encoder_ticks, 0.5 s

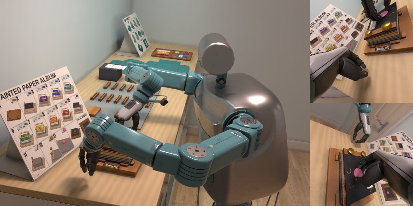R joints 111 18 -78 117 65 -88 72, 480 25 85, 0 0 -100, 90 44 0, 27, tips 15 25 124, 24 67 125, 7 66 125. L joints 106 46 -82 82 110 -67 -36, 614 197 48, 0 0 -100, -36 93 -1, 10, tips 15 -34 125, 21 -59 125, 4 -59 125. Torso joints 154. Base. Camera 641 1315 717, -18 -92 -35, -98 16 9
3307,2256,1158,3382,2782,1042,2863,27,15,25,124,24,67,125,7,66,125,3258,2573,1114,2978,3301,1286,1635,10,15,-34,125,21,-59,125,4,-59,125,154,0,0,2048

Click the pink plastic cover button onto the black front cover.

3306,2256,1157,3383,2780,1042,2866,49,15,14,124,24,77,125,7,80,125,3258,2573,1114,2978,3301,1286,1635,10,15,-34,124,21,-59,125,4,-60,125,154,0,0,2048
